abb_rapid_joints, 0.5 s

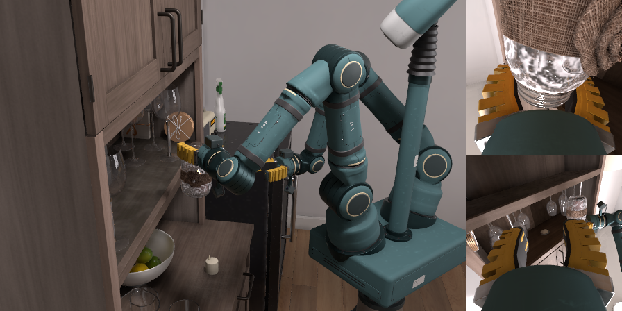R joints -52 52 -25 130 -51 -86 11, 375 212 288, 8 100 3, -100 8 0, 48. L joints 76 -12 -7 128 -92 -87 39, 280 509 474, 100 -9 0, 9 99 7, 57. Torso joints 180. Camera -748 1125 970, 75 -53 -40, -58 -82 0
T_ROB_R: MoveAbsJ [-52.0,51.8,-24.8,130.3,-51.3,-86.5,11.2], vmax, fine, tool0;
T_ROB_R: g_MoveTo 47.5;
T_ROB_L: MoveAbsJ [76.1,-12.1,-7.4,128.3,-92.1,-86.8,39.5], vmax, fine, tool0;
T_ROB_L: g_MoveTo 57.3;
Set_torso [180.2];

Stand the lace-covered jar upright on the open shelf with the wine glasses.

T_ROB_R: MoveAbsJ [-46.0,49.8,-30.4,130.7,-61.4,-90.3,12.7], vmax, fine, tool0;
T_ROB_R: g_MoveTo 46.2;
T_ROB_L: MoveAbsJ [71.6,-6.5,-0.2,118.3,-79.6,-70.0,45.6], vmax, fine, tool0;
T_ROB_L: g_MoveTo 47.6;
